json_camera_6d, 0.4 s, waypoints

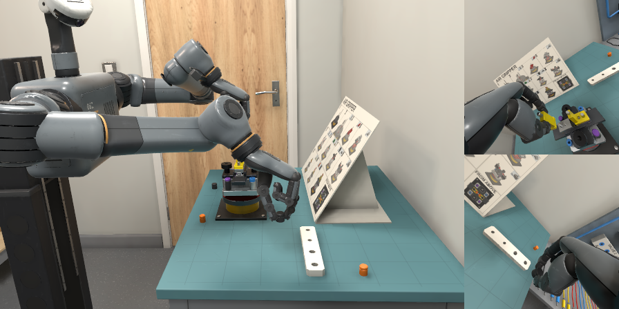R 97 117 773, 5 99 11, 99 -4 -10, 2, tips 16 33 123, 25 59 125, 6 45 64, -14 43 56. L 12 -80 1074, 6 95 29, -100 8 -6, 4, tips 18 -31 123, 25 -59 124, 6 -45 63, -14 -43 56. Base. Camera 467, -6 -96 -28
{"right": {"position": [0.097, 0.117, 0.773], "rotation": [0.093, -0.110, 0.990, 0.995, -0.035, -0.098], "gripper": 0.002, "thumb": [0.016, 0.033, 0.123], "index": [0.025, 0.059, 0.125], "middle": [0.006, 0.045, 0.064], "ring": [-0.014, 0.043, 0.056]}, "left": {"position": [0.012, -0.080, 1.074], "rotation": [0.081, 0.288, -0.954, -0.995, 0.079, -0.061], "gripper": 0.004, "thumb": [0.018, -0.031, 0.123], "index": [0.025, -0.059, 0.124], "middle": [0.006, -0.045, 0.063], "ring": [-0.014, -0.043, 0.056]}, "base": [0.000, 0.000, 0.000]}

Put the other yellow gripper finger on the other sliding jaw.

{"right": {"position": [0.097, 0.118, 0.773], "rotation": [0.101, -0.111, 0.989, 0.994, -0.033, -0.106], "gripper": 0.000, "thumb": [0.022, 0.053, 0.116], "index": [0.024, 0.041, 0.116], "middle": [0.006, 0.045, 0.064], "ring": [-0.013, 0.043, 0.056]}, "left": {"position": [0.020, -0.043, 1.066], "rotation": [0.188, 0.268, -0.945, -0.980, 0.109, -0.164], "gripper": 0.000, "thumb": [0.022, -0.048, 0.118], "index": [0.024, -0.042, 0.117], "middle": [0.006, -0.044, 0.063], "ring": [-0.013, -0.043, 0.057]}, "base": [0.000, 0.000, -0.001]}
